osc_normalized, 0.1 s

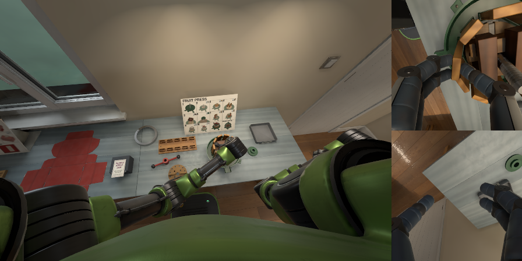R 245 -674 312, 15 -8 -98, 47 88 0, 65, tips 0 -42 145, 12 41 147, -12 40 147. L 359 -219 193, -8 3 -100, 95 -29 -9, 6, tips 0 11 145, 12 -12 146, -12 -12 146. Base. Head -6 59. Camera 100 -10 950, 51 -5 -86, -10 -99 0

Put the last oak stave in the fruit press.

[0.000, 0.000, 0.000, 0.000, 0.000, 0.000, -0.04, 0.000, 0.000, 0.000, 0.000, 0.000, 0.000, 0.000, 0.000, 0.000, -0.004, 0.001, -0.013, 0.000, 0.000, 0.000, 1.00, 0.000, 0.000, 0.000, 0.000, 0.000, 0.000, 0.000, 0.000, 0.000, 0.000, 0.000, 0.000, 0.000, 0.000]
